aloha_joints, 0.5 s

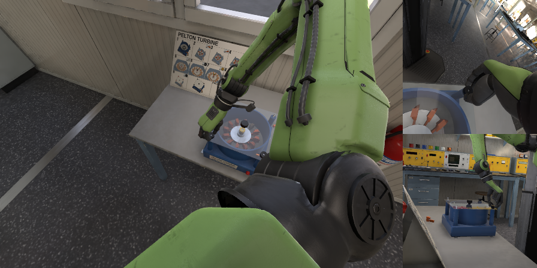R joints -58 129 110 22 48, 372 -294 176, 4 -9 -99, 1 100 -9, 17, tips 14 31 124, 24 63 125, 5 62 125, -11 43 56. Torso joints 746. Base. Head -37 57. Camera 107 -42 747, 43 -33 -84, -61 -80 0
[-1.005, 2.244, 1.922, 0.386, 0.831, 0.18, 0.014, 0.031, 0.124, 0.024, 0.063, 0.125, 0.005, 0.062, 0.125, -0.011, 0.043, 0.056, 0.746, 0.000, 0.000, 0.000, -0.651, 1.000]

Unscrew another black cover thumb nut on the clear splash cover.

[-1.048, 2.343, 1.859, 0.513, 0.704, 0.02, 0.016, 0.049, 0.118, 0.022, 0.051, 0.122, 0.005, 0.051, 0.120, -0.011, 0.043, 0.056, 0.747, 0.000, 0.000, 0.000, -0.650, 1.000]
